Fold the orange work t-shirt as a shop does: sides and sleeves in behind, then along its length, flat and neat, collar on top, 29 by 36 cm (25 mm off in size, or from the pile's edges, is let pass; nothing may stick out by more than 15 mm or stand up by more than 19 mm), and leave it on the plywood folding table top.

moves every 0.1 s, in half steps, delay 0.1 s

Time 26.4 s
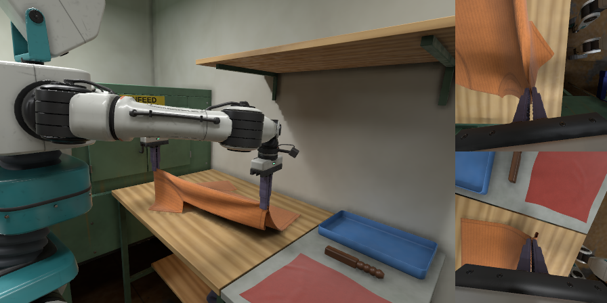C512 R529591440500600501437501422004e502515370 L409591538500600500437500422007e344499508

R498480497501500497500 L498480497502500499500
R496474493502500496500 L497474495
R496472493503500498500 L494472494502500499500
R496468493503500498500 L493470492502500499500
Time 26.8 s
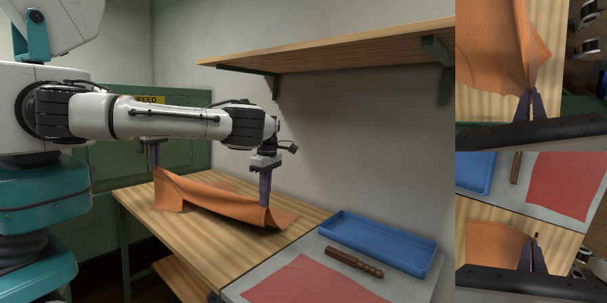C512 R528587439502600502437503422004e502514368 L408587538501600500437501422007e342497507

R493466492502500496500 L494466494503500498500
R494464490504500495500 L493462492
R494460490505500497500 L492460491502500499500
R493458488505502497500 L492458491502500496500
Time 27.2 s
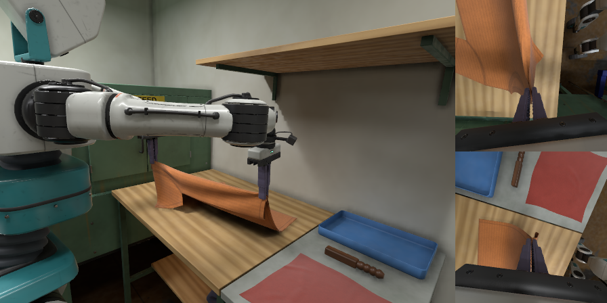C512 R527580438505600505437507422004e503511362 L407579536502600503437503422007e338492507

R491458489504500495500 L491456489e478470494
R490456487506500494500 L490454487503500498500
R492454486506500494500 L490454487503500498500
R491452484507500496500 L488452486503500498500
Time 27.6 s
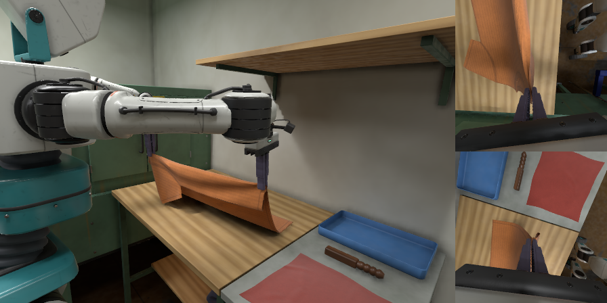C512 R525570435508599509437513423004e503508356 L405570533504600505437507423007e333486506

R488450486507500496500 L488450486503500498500
R488448484506500494500e496480472 L487450485503500498500
R487448482506500494500 L488448484502500496500
R487448482506500494500 L487448482502500496500
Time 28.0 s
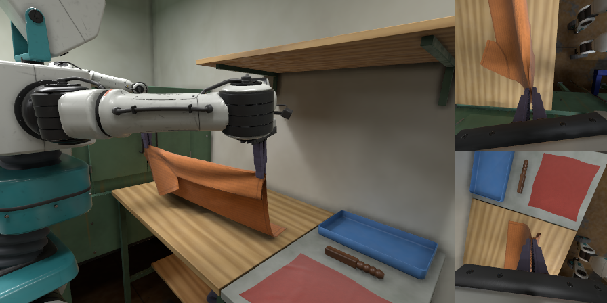C512 R523559432512598515438519424004e502505349 L402559530506599508437510423007e326481504

R487448482506500494500 L486448483503500498500
R486448480506500494500 L485448481503500498500
R485448481506500494500 L486448480503500498500
R484448479508500493500 L485448481503500498500e475476484
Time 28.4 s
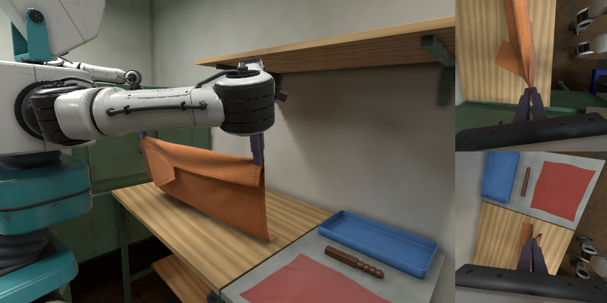C512 R520549428516597519439525425004e501502342 L400548527509599511438514423007e320477502

R485448478508500493500 L484448479505500497500
R485448478508500493500 L483448478504500495500
R484450477506500494500 L484448479502500496500
R483450478506500494500 L483448478503500498500
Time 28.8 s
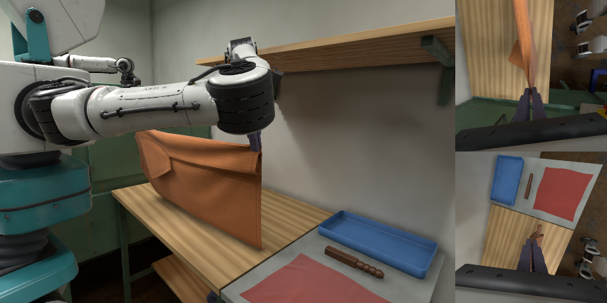C512 R517535423522594526440534427004e499501336 L396535521512598514438519424007e314473498

R483450478509500495500 L482450476505500497500
R482450476508500493500 L482452476505500497500
R481452474508500493500 L482452476503498498500
R483454473506500494500 L480452477503498498500e479484482
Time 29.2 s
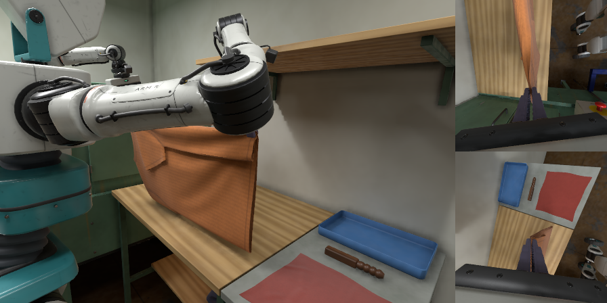C512 R513526418525592531442540429004e497500331 L393525517515597517438523425007e308470495

R484454475506500494500 L482454476502500496500e478484481
R482456476506500494500 L481456474505500497500
R481458474506500494500 L481458474505500497500
R481458474508500493500 L482458476503500498500
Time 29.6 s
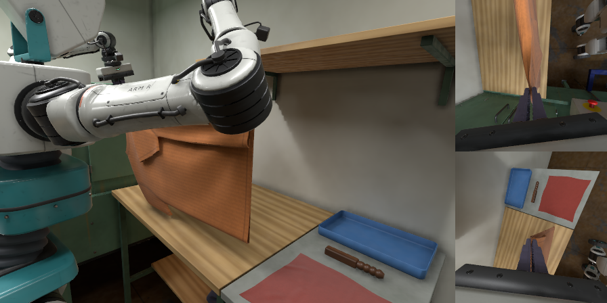C512 R508514412530588536444547432004e496499327 L388514510517596521440527425007e304467491

R482460476506500494500 L482460476503500498500
R482464476506500494500 L482462476502500496500
R484464477507500496500 L483464478502500496500
R483466478507500496500 L483466478503500498500
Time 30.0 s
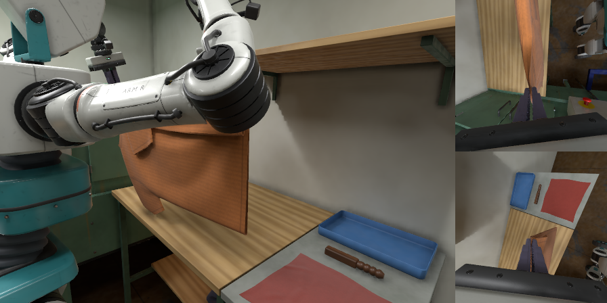C512 R504505406534585541447553434004e494498324 L384505505520595524441531426007e300466488

R484468477504500495500 L483468478503500498500
R484472479504500495500 L485470481503500498500
R486474483504500495500 L486472483503500498500
R488474484504500495500 L487476482
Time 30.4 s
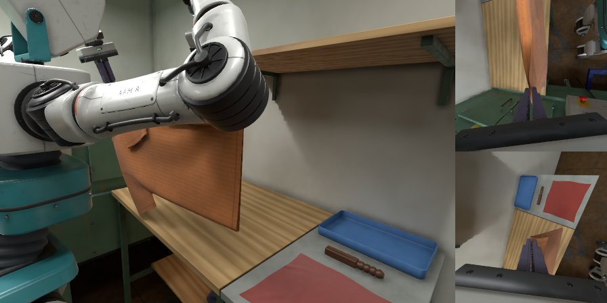C512 R501499401536582544448557436004e493498322 L381498500522594526441534427007e297465486

R488478484503500498500e493490492 L488478484502500499500
R489480485503500498500 L489480485503500498500
R490484487503500498500 L490484487
R496492493 L494490494
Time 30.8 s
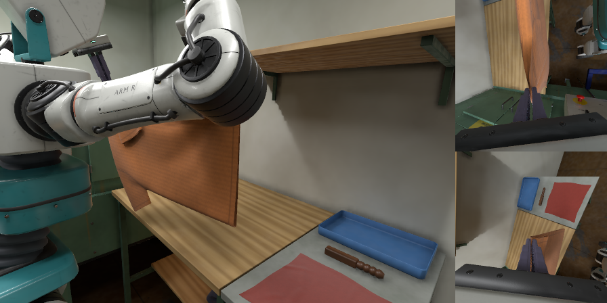C512 R498493397539579547450561438004e492496321 L378492496523593529442537428007e295464484

hold
hold
R500500500501500497500
hold
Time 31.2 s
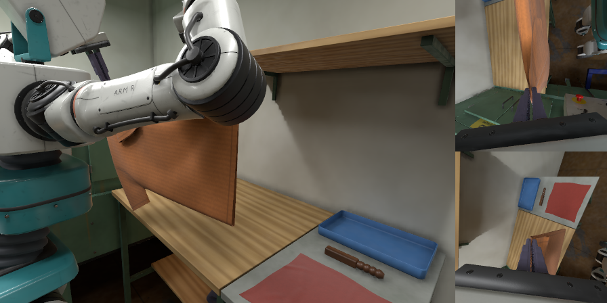C512 R497492396539579548450561439004e492496321 L377491495523593529442537428007e295464484

hold
hold
hold
hold
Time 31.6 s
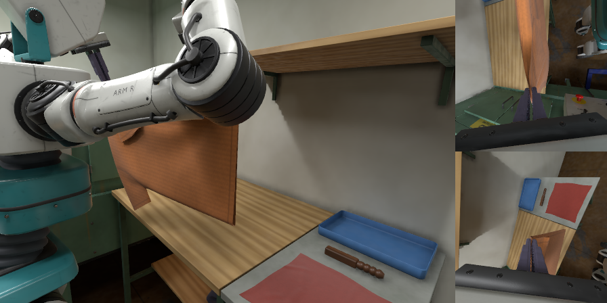C512 R497492396539578548451562439004e492496321 L377491495523593529442537428007e295464484

hold
hold
hold
hold
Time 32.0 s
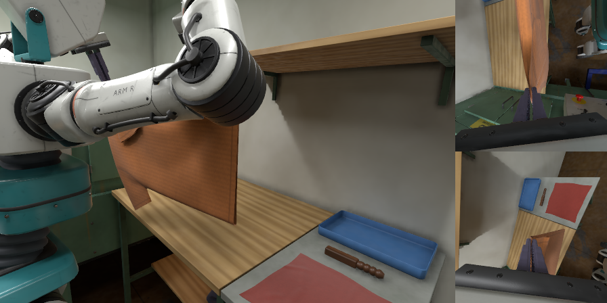C512 R497492396539578548451562439004e492496320 L377491495523593529442537428007e295464484

hold
hold
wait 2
B499500497
B493500486
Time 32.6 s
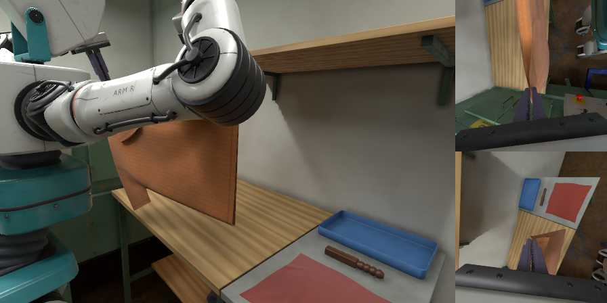C512 R497492396539578548451562439004e492496320 L377491495523593529442537428007e295464484

B484500469
R498498492 B477501455
L499498494 B475501450
R499498498500502500500 B478501457
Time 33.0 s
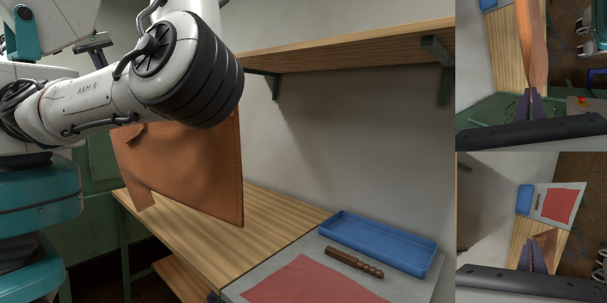C512 R494492381543579544446562443004e482496306 L383491490526593526436537433007e300464485

B486501473
L500500504
R501500506 L498500505
R503500505500500500500
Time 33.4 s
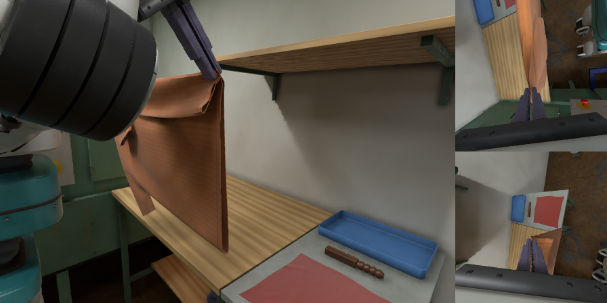C512 R488491364547578540440562449004e470496291 L387491483528593524430537439007e305464486

hold
hold
R499500498
hold
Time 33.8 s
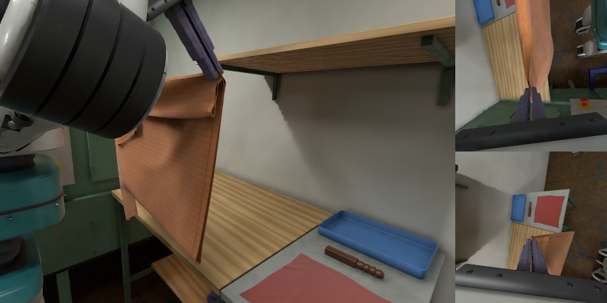C512 R489491365547578540441562449004e471496292 L387491483528593524430537439007e305464486

hold
hold
hold
hold
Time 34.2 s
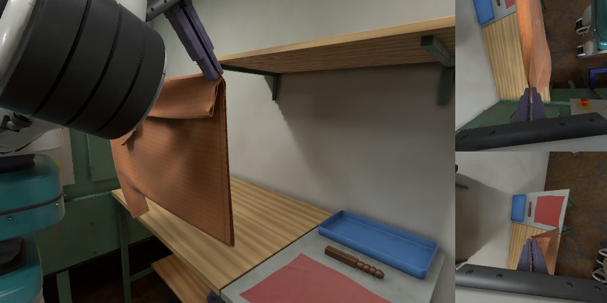C512 R489492365547578540441562449004e471496292 L387491484528593524430537439007e305464486

hold
hold
hold
hold
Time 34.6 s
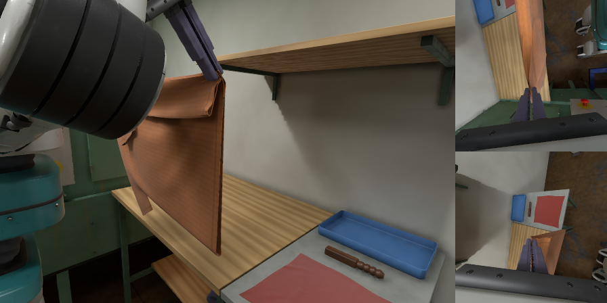C512 R489492365547578540441562449004e471496292 L387491484528593524430537439007e305464486

hold
hold
hold
hold
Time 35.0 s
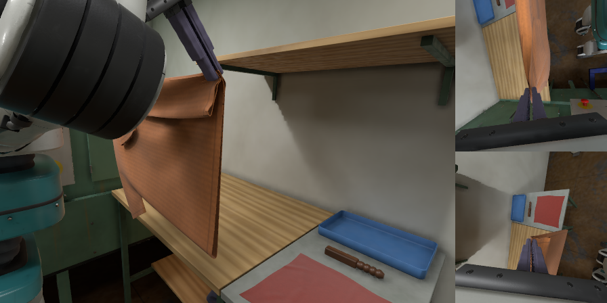C512 R489492365547578540441562449004e471496292 L387491484528593524430537439007e305464486

hold
hold
hold
hold
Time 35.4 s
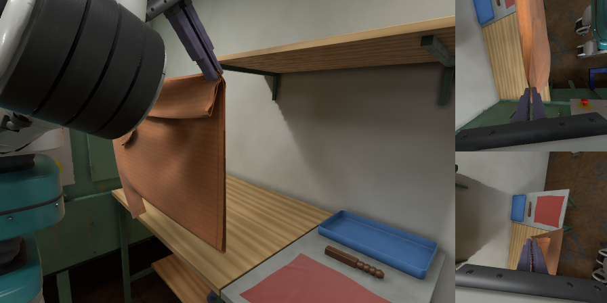C512 R489492365547578540441562449004e471496292 L387491484528593524430537439007e305464486

hold
hold
hold
hold
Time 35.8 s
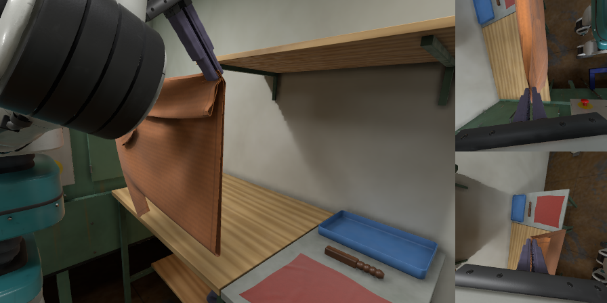C512 R489492365547578540441562449004e471496292 L387491484528593524430537439007e305464486

hold
hold
hold
hold
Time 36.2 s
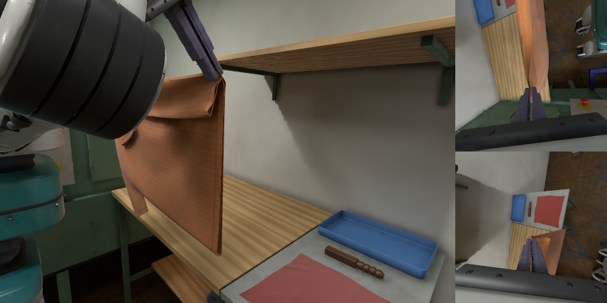C512 R489492365547578540441562449004e471496292 L387491484528593524430537439007e305464486

hold
hold
hold
hold
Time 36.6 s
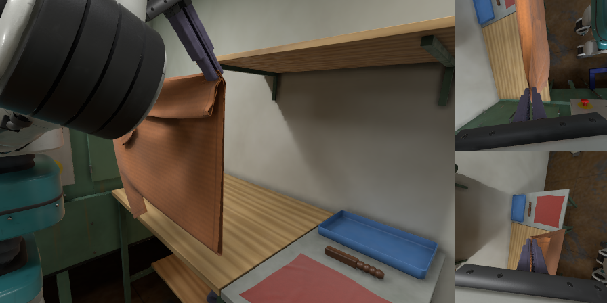C512 R489492365547578540441562449004e471496292 L387491484528593524430537439007e305464486

hold
hold
hold
hold
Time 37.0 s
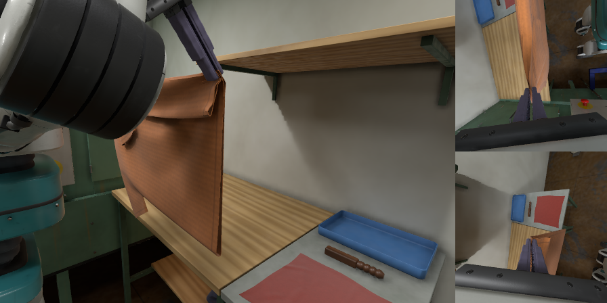C512 R489492365547578540441562449004e471496292 L387491484528593524430537439007e305464486

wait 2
R499508503498500504500 L498510501
R499518507497498506500 L498518504499500503500
R500526509495498507500 L497524506498500504500
R500528509492500507500 L495528507496500505500
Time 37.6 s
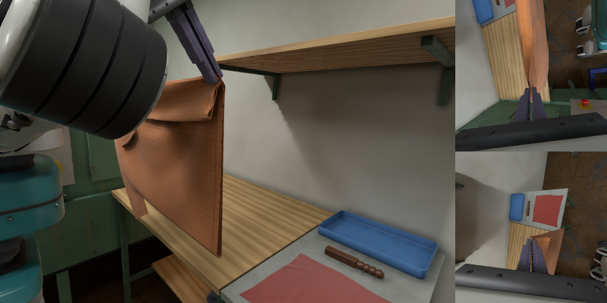C512 R489494366545580539439560447004e471496292 L387493484527593524430536439007e305465487

R499532510493500508500 L493534508496500505500
R498536513493498508500 L494538510496500505500
R498538513492498509500 L494540510496498505500
R499540514490500510500 L494542510496498505500
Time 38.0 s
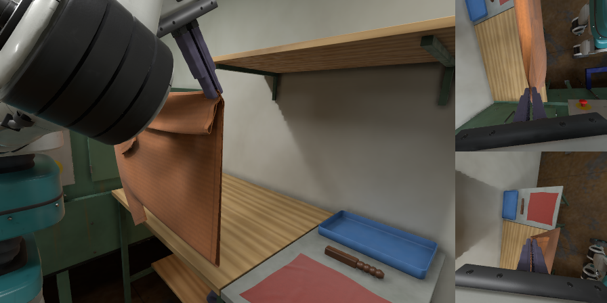C512 R489501368539585535436553444004e472497293 L386500486524595521429532438007e304468489

R499544514490500510500 L494544510497500506500
R498546513492500509500 L493546511495500507500e494514506
R496548514493500511500 L493548511494500506500
R496548514493500511500 L493548511494500506500
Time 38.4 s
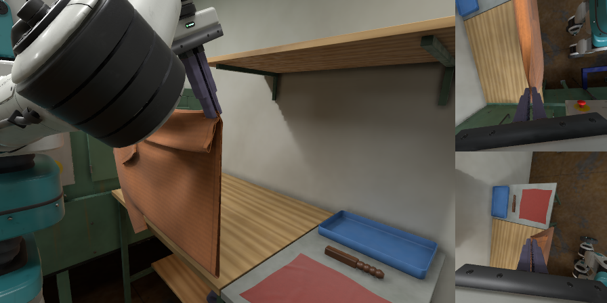C512 R488511372532590528433543440004e473498295 L385511488519597517428526436007e303472491

R496550514492500509500 L492550514495498507500
R494550515492500509500 L491552512495498507500
R494550515492500509500 L493552511495500507500
R494550515493498508500 L493550513494500506500
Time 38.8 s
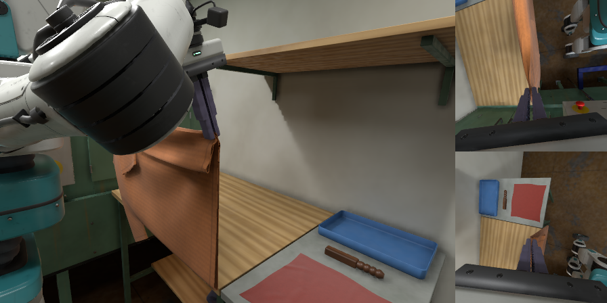C512 R487522375525594522430534437004e475499297 L383522491515598513427520434007e302478494

R495550512493500508500 L492550514494500506500
R495550512493500508500e503502505 L491550512495500507500e498514505
R493548511494500506500 L493548511495500507500e500510504
R493546511494500506500 L494546510494500506500e500512504
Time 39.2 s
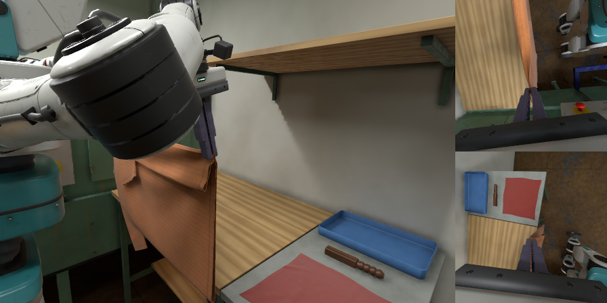C512 R486532378519597518428526436004e476500299 L381532493510599509426514434007e302482496

R494544510495500507500 L493544513494500506500
R495542512497500506500 L493542513497500506500
R494540510496500505500 L494540510496500505500
R495538507496500505500 L493536508496500505500
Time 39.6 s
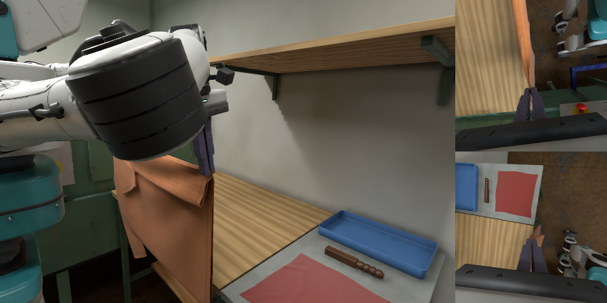C512 R484544380514598513427519434004e478502300 L380544496505600504426506433007e302485497

R495532507498500504500 L493532508496500505500
R494528506 L495530507498500504500
R495526503497500502500 L497526506498500504500
R496520505 L498520505
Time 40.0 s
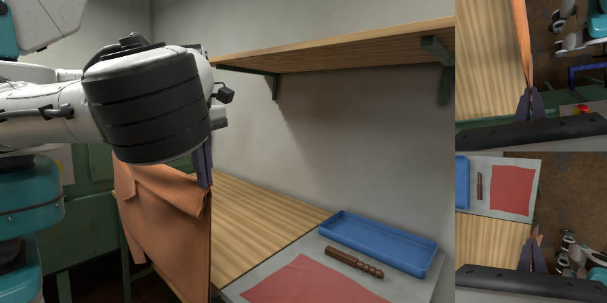C512 R483552382511599511427516434004e479503302 L378552498501600501426502433007e302488498

R498510504 L499510503
L498502501
R501500497
hold
